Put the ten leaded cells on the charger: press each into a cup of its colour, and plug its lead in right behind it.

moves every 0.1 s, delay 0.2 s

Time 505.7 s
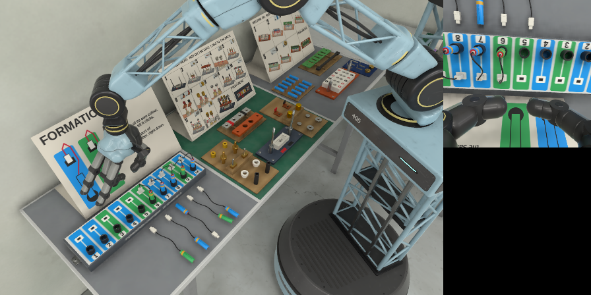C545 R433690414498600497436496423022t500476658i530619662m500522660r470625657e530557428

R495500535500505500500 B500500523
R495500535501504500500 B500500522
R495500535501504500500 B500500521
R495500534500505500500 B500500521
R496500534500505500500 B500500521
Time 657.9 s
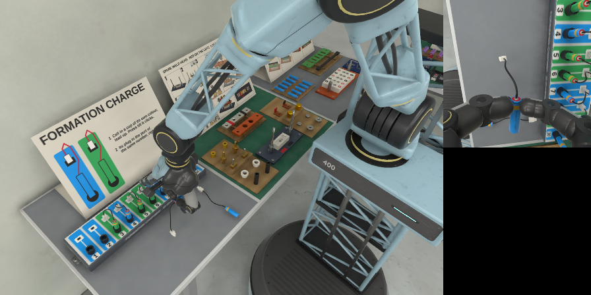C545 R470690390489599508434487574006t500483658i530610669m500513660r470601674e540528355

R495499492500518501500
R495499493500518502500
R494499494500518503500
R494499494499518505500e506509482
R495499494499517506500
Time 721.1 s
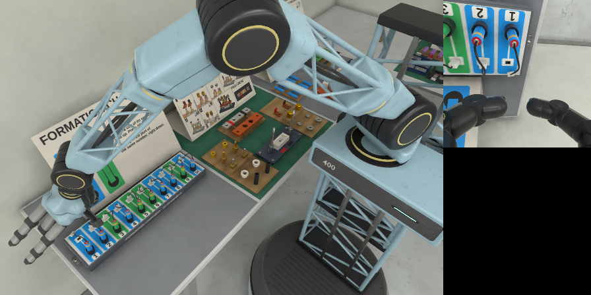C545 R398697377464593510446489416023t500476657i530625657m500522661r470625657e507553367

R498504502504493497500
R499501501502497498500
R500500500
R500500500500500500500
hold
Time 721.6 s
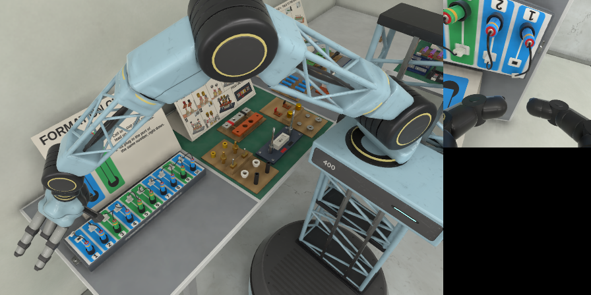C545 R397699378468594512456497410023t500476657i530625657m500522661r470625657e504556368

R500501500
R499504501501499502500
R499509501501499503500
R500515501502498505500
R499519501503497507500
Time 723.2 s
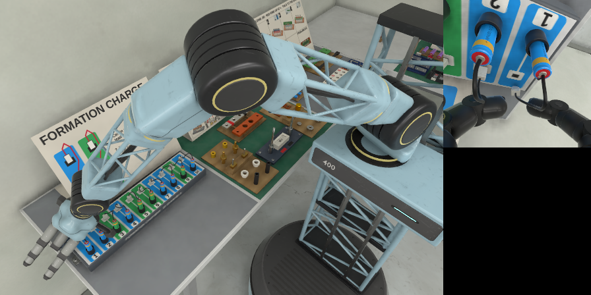C545 R396711378453587516461496408022t500476657i530625657m500522661r470625657e504564357

R499505500501500502500t500499500m500499499
R499505501t500501499i500497503m500496498r500496504
R499505500t500501500i500500499m500499500r500500501
R499503500t500501500i500499500m500499500r500499501
R500501501500500501500t500502499i500497503m500497499r500497502
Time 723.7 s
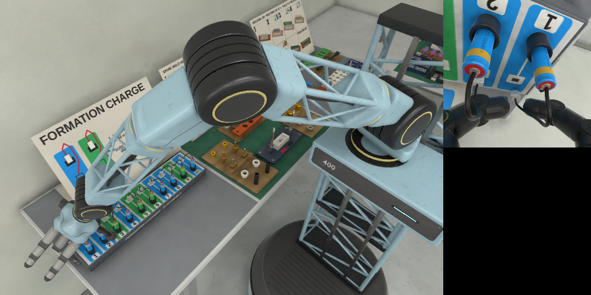C545 R395714378450585517461496408014t500479657i530624658m500516659r470624658e503567354

Rt500500501i500502499m500501501r500501499
Rt500502500i500499501m500498500r500502498
Rt500501501i500501498m500502502
R500500500i500502498m500501501r500505496
R500501500
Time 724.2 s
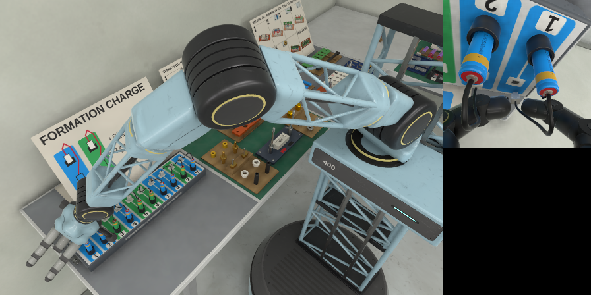C545 R395715379450585517461496408011t500481658i530622660m500515659r470620661e503568354

hold
hold
hold
R500500500t500504500i500502498m500496500
Rt500505500m500495500
Rt500505500m500495500
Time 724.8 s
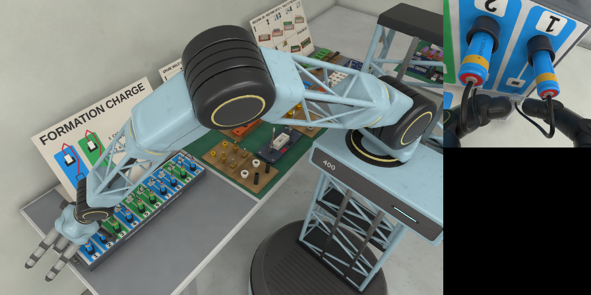C545 R395715379450585517461496408011t500481658i530622659m500516660r470625657e503568354

Rt500504500m500495500
Rt500500499m500498499r500499500
Rt500501498i500501499m500495497r500496503
Rt500502498i500496503m500494496r500493506
Rt500504498i500494505r500492506
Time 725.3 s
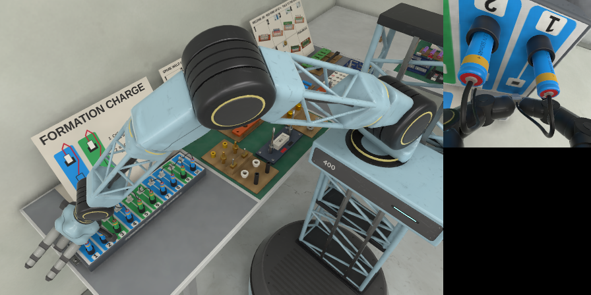C545 R395715379450585517461496408004t500485659i530621660m500512661r470624657e503568354

Ri500494505r500492506
Ri500497502r500492506
Ri500497502r500492505
Rr500492505
R500499500500500499500i500496502r500492505
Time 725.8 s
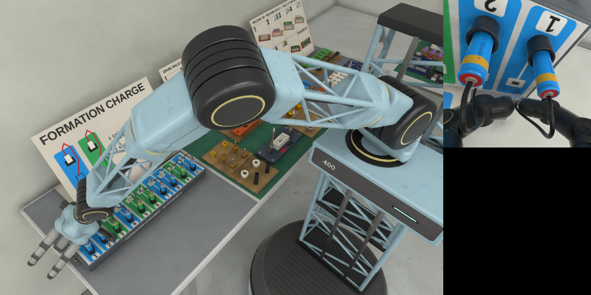C545 R395715379450585517461496408004t500484658i530612667m500512660r470613666e503568354

R499498500499501498500
R499497501498502496500i500496503r500494504
R500497501497502494500i500494503r500495503
R500497500496502493500
R500498500495503491500i500499500
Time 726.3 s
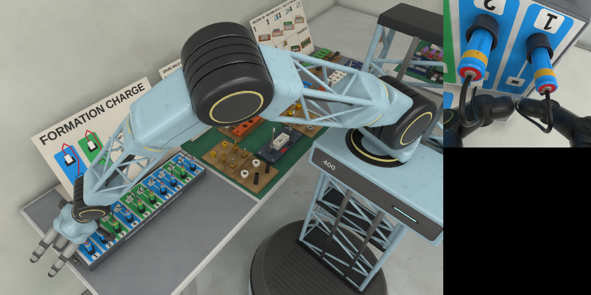C545 R395714379454587517459496409004t500484658i530608670m500512660r470603672e502567358

R500498500494504489500i500497501e491499524
R500498500494504488500e490502524
R501497500493504487500
R501497501493505487500
R501498501493505487500
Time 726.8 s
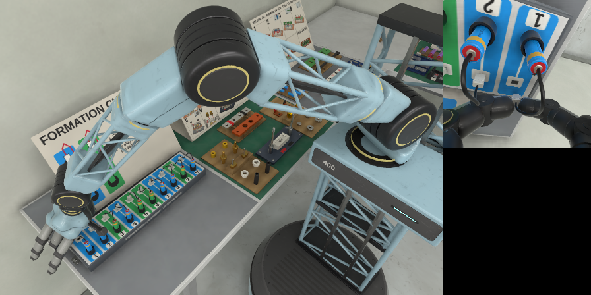C545 R395714378471595511453495412004t500484658i530601673m500512660r470600674e497567370

R501500499493505486500
R501500500492505487500
R501500501493504488500
R502500500494504489500
R501501499494504490500
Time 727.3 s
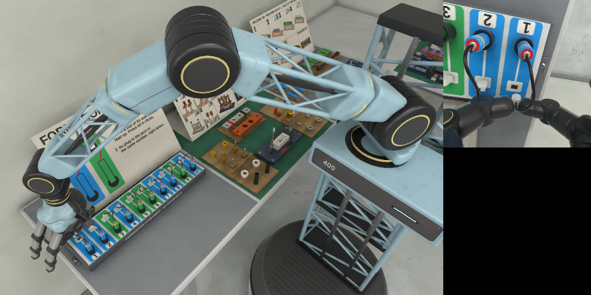C545 R396713378494600500444497417004t500484658i530601673m500512660r470600674e491573382

R501501500495503492500
R501501501496502494500
R501500499498501496500
R502501500499501497500
R502502500
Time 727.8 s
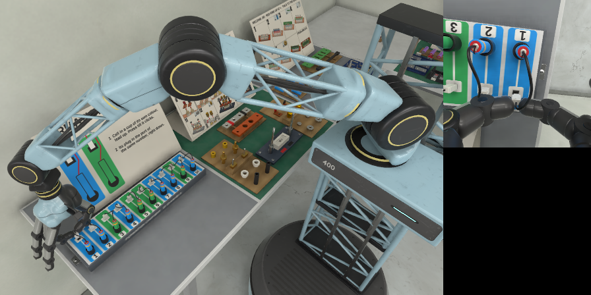C545 R397713378509599491440498420004t500484658i530601673m500512660r470600674e487579387

hold
hold
R500500500
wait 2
R500501500
hold
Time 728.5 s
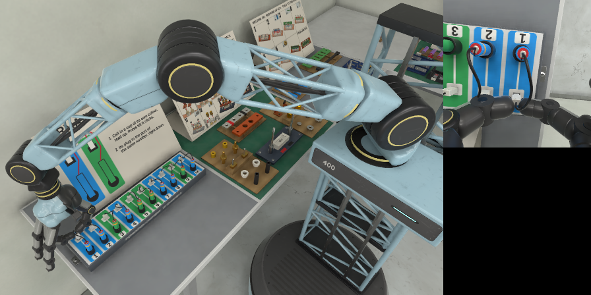C545 R398714378511599491439499421004t500484658i530601673m500512660r470600674e486580387

R500501500
R500501500
hold
R500501500
hold
hold
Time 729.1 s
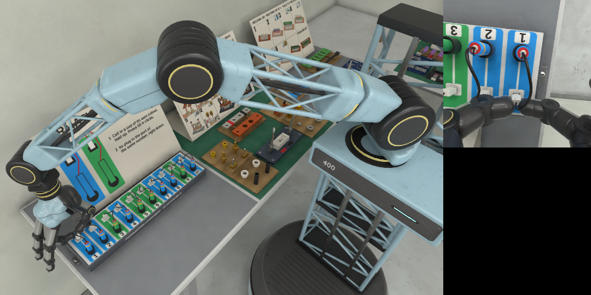C545 R398714378511599491439499421004t500484658i530601673m500512660r470600674e486581387

Rt500506497m500491496
R501501499t500508495i500499501m500488493r500499500
R501502499i500497502r500497501
Ri500496502r500496502
R500503500i500496502
R501504500i500497501r500497501
hold
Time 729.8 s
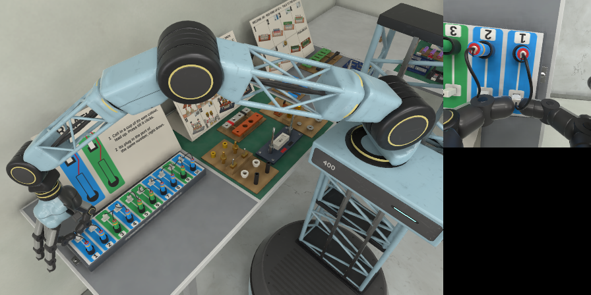C545 R398714378510599491439499421004t500484658i530598675m500512660r470597675e486581387

hold
R500502499
hold
hold
R500503500500500501500
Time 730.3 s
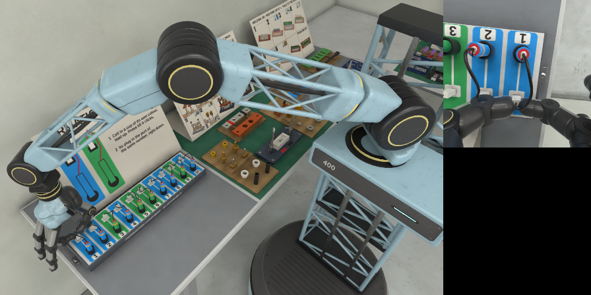C545 R398715378511599491439499421004t500484658i530595676m500512660r470595676e486581387

hold
R500504500
R500505500500500501500
R500506500
R500506499
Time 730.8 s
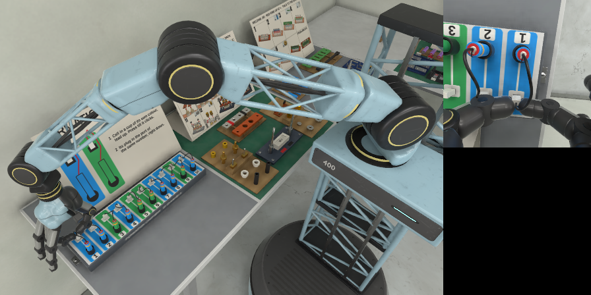C545 R398715378510599491439499421004t500484658i530595676m500512660r470595676e486581387

R500507499499500501500
hold
R500506499500500501500
R500507499
hold
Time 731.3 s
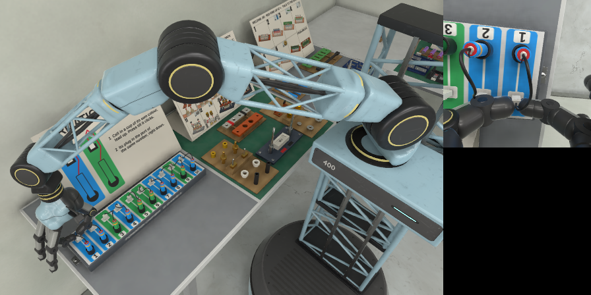C545 R398716378508599491439498421004t500484658i530595676m500512660r470595676e486581387

hold
R500505499
R500504499
R500502499
R500501500
R500500500
R500499500
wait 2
Rt500507496i500502499m500489494r500503499
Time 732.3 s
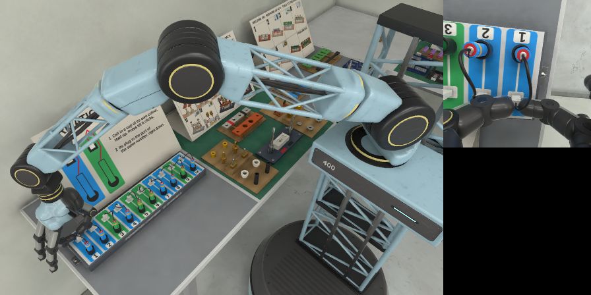C545 R398716377508599491439498421004t500484658i530595676m500511660r470595676e487580387

Rt500503498i500513493m500495497r500514493
Rt500499499i500519490m500502499r500519490
Rt500498500i500523486m500504500r500522486
Rt500498500i500518487m500505500r500518487
Rt500498500
Ri500505495r500506495
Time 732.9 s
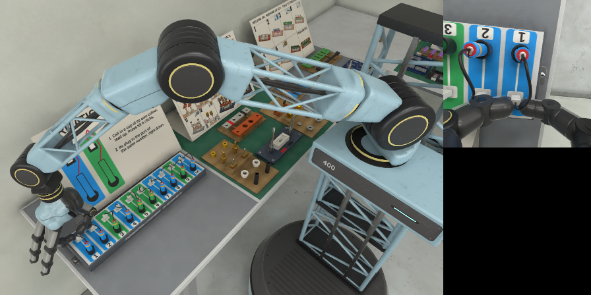C545 R398716377508599491439498421008t500483658i530620662m500514660r470619662e487580387

Rt500498500i500504496
Ri500504496
hold
Rm500499500
Rt500499501
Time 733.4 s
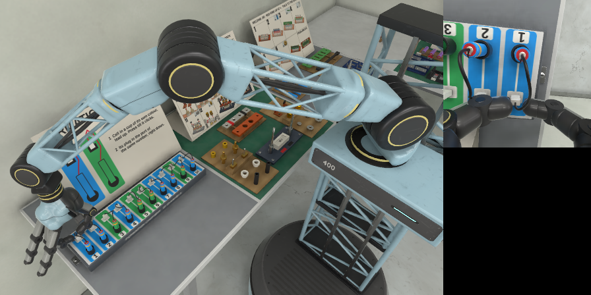C545 R398716377508599491439498421011t500482657i530621660m500516660r470624657e487580387

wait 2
Rt500499501
R499499501
R498498503
R497497504
R495496504
R494495503
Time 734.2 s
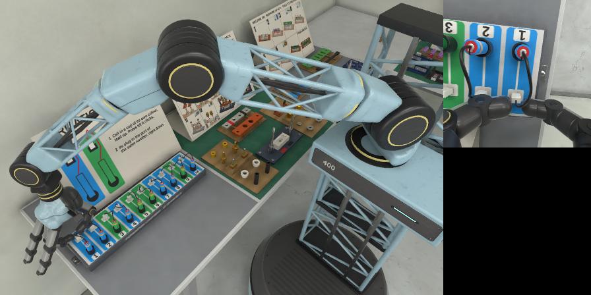C545 R397715378508599491439498421011t500481658i530621660m500515660r470624657e486580388

R494494503t500501500
R494492504
R495488504499501500500
R495484504498502499500
R498479504498502498500
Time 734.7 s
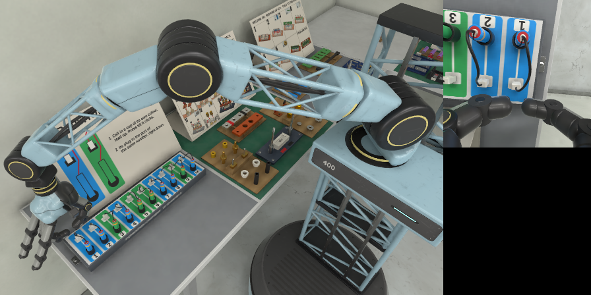C545 R394711380508599490439497421010t500482658i530621660m500515660r470624657e486580389

R502477505498502498500
R507477506498502499500
R511479508498501499500
R513481510498501499500
R515484511498502499500
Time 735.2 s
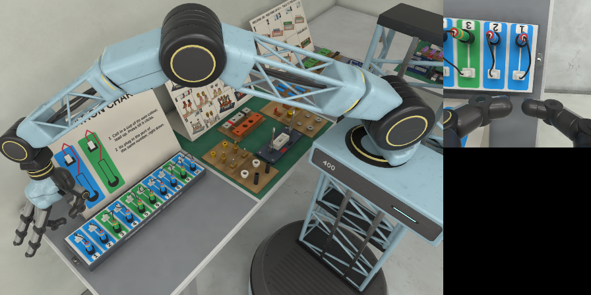C545 R396700383509599487436496423010t500482658i530621660m500515660r470624657e489573393

R513488509e508482503
R509491506e506489500
R504496502
hold
hold
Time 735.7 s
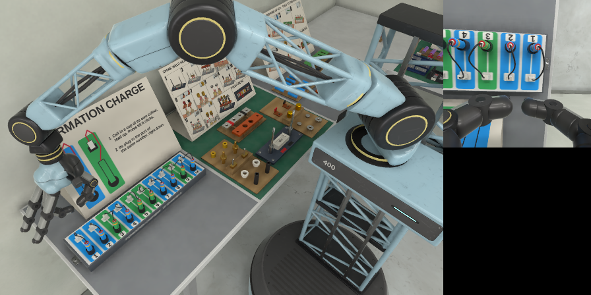C545 R401694387510598485435495424010t500482658i530621660m500515660r470624657e493565395

hold
Rt500499500m500501500
Rt500491508m500509508
Rt500471519m500532519
Rt500444521m500551520
Rt500437511m500559510
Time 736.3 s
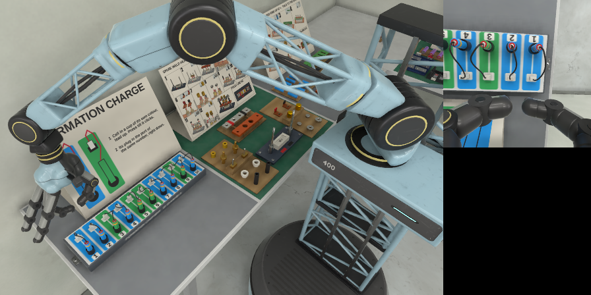C545 R401694387510598485435495424019t500478662i530621660m500520665r470624657e492565395

hold
Rm500526496
Rt500487496m500512497
hold
R501499500
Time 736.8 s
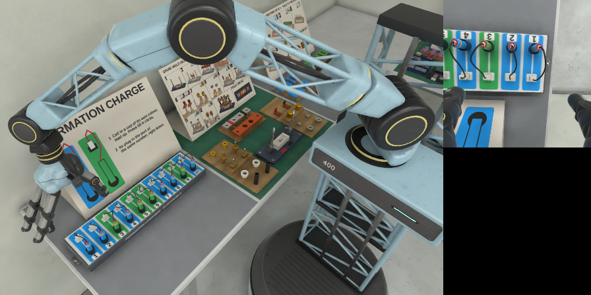C545 R401694387510598485435495424151t500412678i530621660m500586679r470624657e492565395

R505499504m500501500
R511499509501500501500
R519497517
R526496522502500502500
R529496526
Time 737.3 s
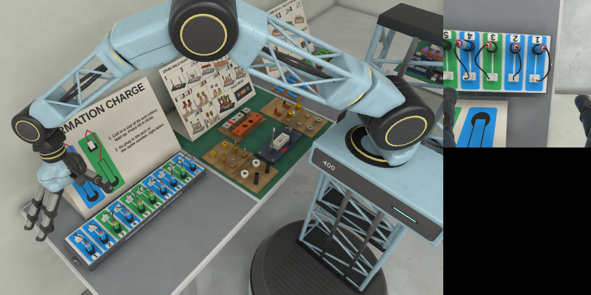C545 R404694390509599485435495424152t500407676i530621660m500591678r470624657e495560397

R529496526502500501500
R529497526503500501500
R528498524503500501500
R522499519
R514500513501500500500
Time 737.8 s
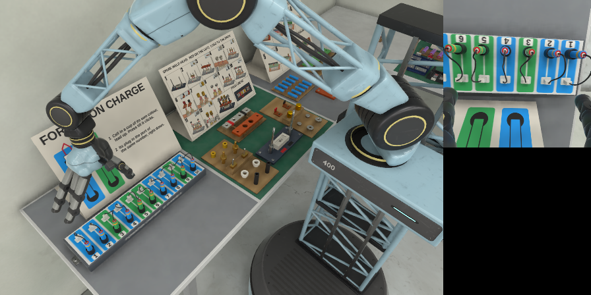C545 R420693403506599489435496424152t500407676i530621660m500591678r470624657e504547401

R506500507
hold
hold
hold
R505500505
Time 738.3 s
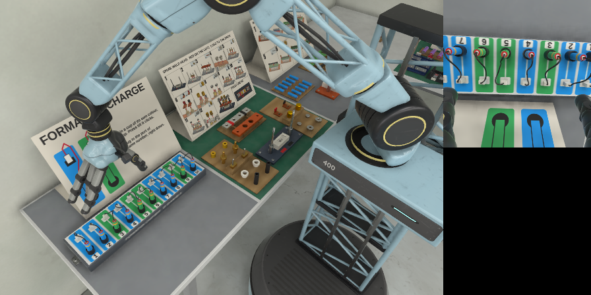C545 R425692408506599490435496424152t500407676i530621660m500591678r470624657e505545403

R512500512
R520499523
R526499531e511487514
R530499536e512486516
R531499535
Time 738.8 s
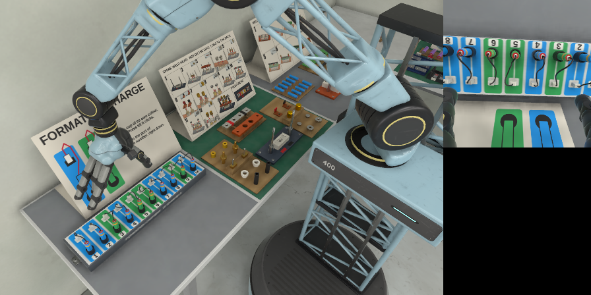C545 R431692415506599490435496424152t500407676i530621660m500591678r470624657e509541407

R530498536
R529499534
R522500526
R514500517
R506500508
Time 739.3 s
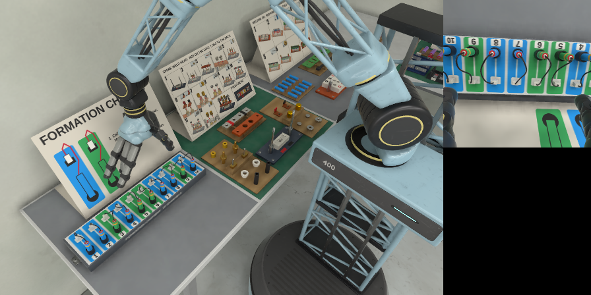C545 R447692434505599490435496424152t500407676i530621660m500591678r470624657e515535417

hold
R501500500
hold
Rt500502500i500504497m500498500
R501500502t500506500m500495500
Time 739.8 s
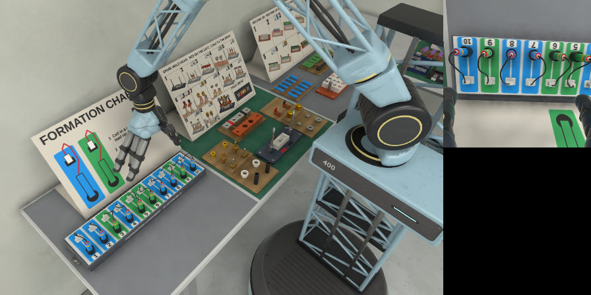C545 R450692437506599490435496424152t500407676i530621660m500591678r470624657e515534418

R503501504t500509500m500492500
R505501508t500510500m500490500
R507501511499501500500t500510500m500490500
R509501513t500509500m500489500
R509501513t500507500m500489500
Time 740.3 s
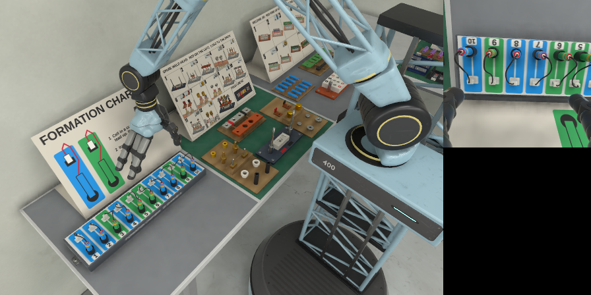C545 R452692440506599490434496425136t500419676i530625657m500578678r470624657e516534420

R509501512499500499500t500506500m500489500
R509502512t500506500m500489500
R509502513t500507500m500489500
R509501512499501500500t500508499m500489499
R509501512t500508499m500489500
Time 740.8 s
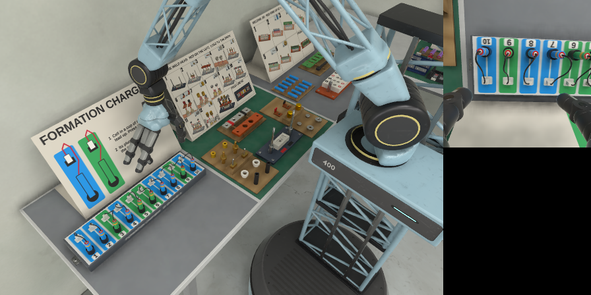C545 R456693447507599488434496425109t500429677i530625657m500562678r470624657e517534425

R508503512t500508499m500489500
R506504510499500499500t500508500m500488500
R505505508499501499500t500509500m500488500
R505507509t500510500m500488500
R505508509499500500500t500510500m500488500
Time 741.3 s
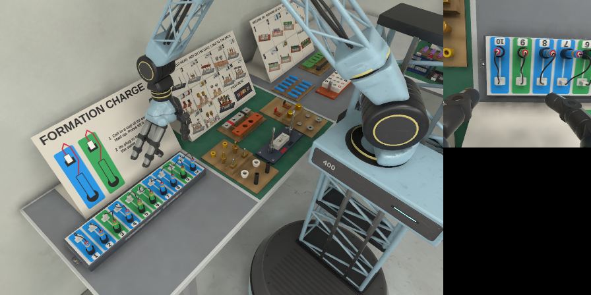C545 R460695452507599486433495426081t500440676i530625657m500545678r470624657e518534430

R504509507499500500500t500509500m500488500
R503510507499501499500t500510500m500488500
R502511506499501499500t500511500m500488500
R502511506t500512500m500488500
R502510505499500500500t500512500m500488500
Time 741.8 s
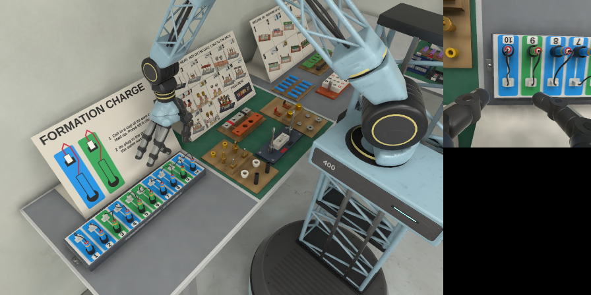C545 R462700456508598485432494427050t500454676i530625657m500527678r470624657e516538434

R502510504499501500500t500512500m500494500
R502508504499501500500t500512500m500495500
R502505503t500513500m500496500
R501502501t500512500
Rt500512500
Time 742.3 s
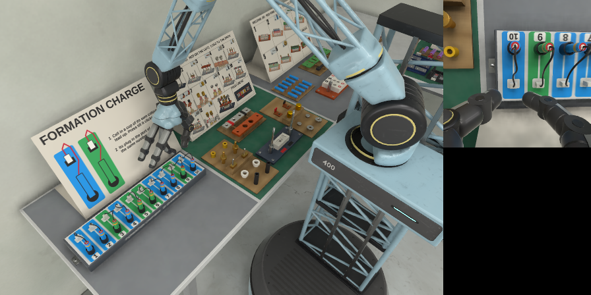C545 R463705458508598483432493427022t500470676i530625657m500516678r470624657e514541438

Rt500502499m500496498
Rt500507497i500496503m500487495r500497503
Rt500503500i500500499m500499500r500500499
R500501500i500501499m500503502e497501496
R501503500t500502501r500502498e497502496
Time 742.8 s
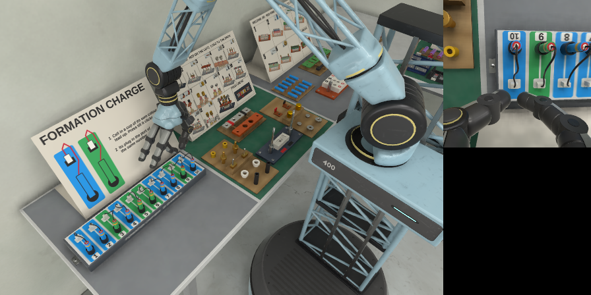C545 R463705458508598483432493427002t500481675i530622659m500507675r470623659e514541438

R501505499t500501500m500500499e497503498
R502506499501500499500t500504498i500495504m500493497r500498503e497504499
R502506498t500502500i500500501m500501500r500500501e496503499
R502506498
R502505499
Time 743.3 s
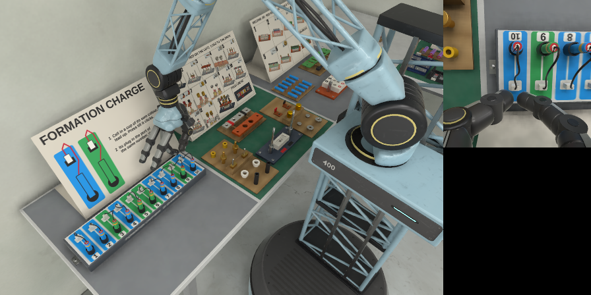C545 R464708458509598484432494427001t500484675i530622659m500508676r470624658e512543437

R502504499
R501503498r500501499
R501503498
R501503499
R501502499r500502498
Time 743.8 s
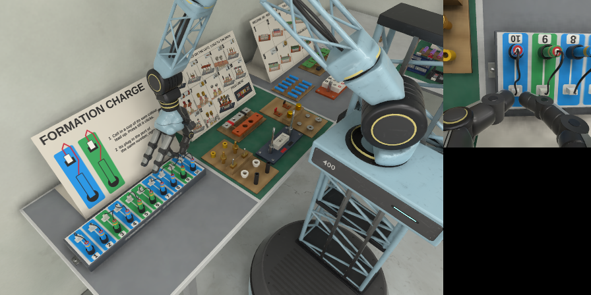C545 R465710457509598484432494427005t500484676i530624657m500512678r470623658e511544437

hold
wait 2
R500501500
R501502501
R501502501
R501502500
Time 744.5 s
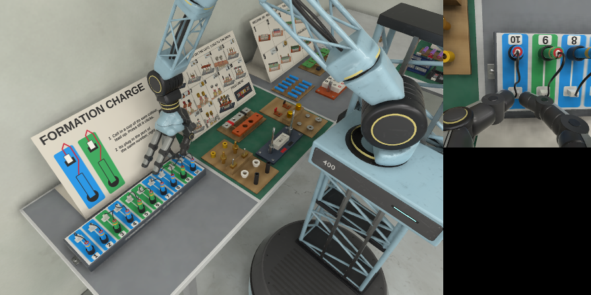C545 R465711457509598484432494427005t500484676i530624657m500512678r470623659e511544438

R500502499
R500503500
R500502500
R500502499
R500503499t500501500
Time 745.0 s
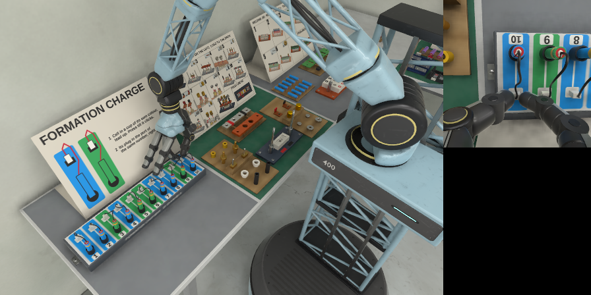C545 R465712457509598484432494427005t500484676i530624657m500513678r470623659e510545438

R501504499
hold
hold
Rt500502500m500496499r500501499
Rt500505498i500495504m500492497r500499501
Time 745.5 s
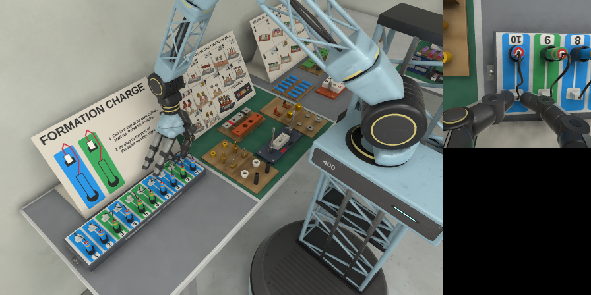C545 R465713457509598484432494427006t500484676i530624657m500514678r470623659e510545438

Rt500506498i500493506m500489496r500494505
R500502500i500492506m500490496r500491507
R500503500t500504498i500492506m500493497
R500504500i500492506r500494504
R500505500i500492505r500495503
Rt500504499i500493505r500496503
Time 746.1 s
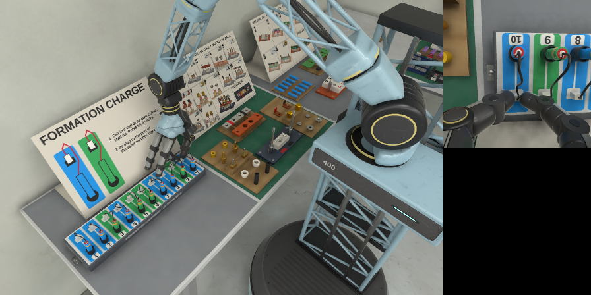C545 R465713457509598484432494427005t500485675i530614665m500514677r470613666e510545438

Ri500497502m500492498r500497502
Rt500505499m500491498
Rt500506498m500490497r500500499
Rt500507498m500489496r500500499
R500505500t500508497i500499501m500488495r500498501
R501506500i500497502m500487495r500496502
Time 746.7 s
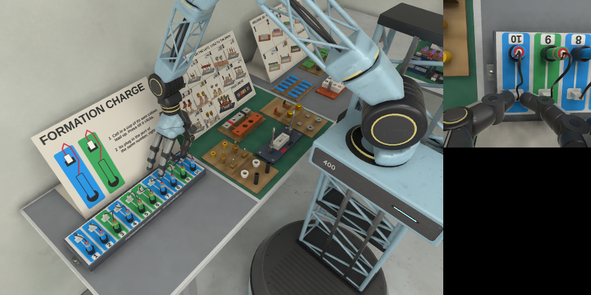C545 R465713457509598484432494427005t500485675i530608669m500513677r470608669e510546438

Rt500509497i500495503m500486495r500495503
Rt500509497m500485495r500495503
Rt500510497i500496502m500483494r500495503
Rt500511496i500496502m500482493r500495503
Ri500495502r500495502
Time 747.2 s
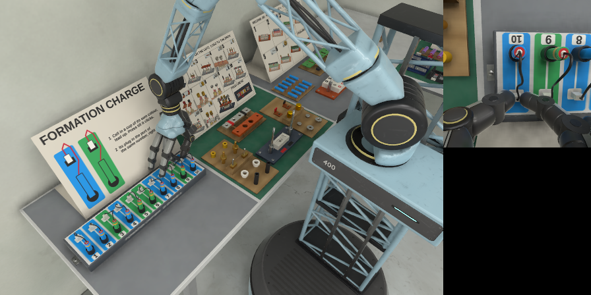C545 R465713457509598484432494427005t500485675i530603672m500513677r470603672e510546439

Ri500495503r500495502
Ri500495502r500496502
R500504499
R500502499
R500500500t500509497m500484494r500499501
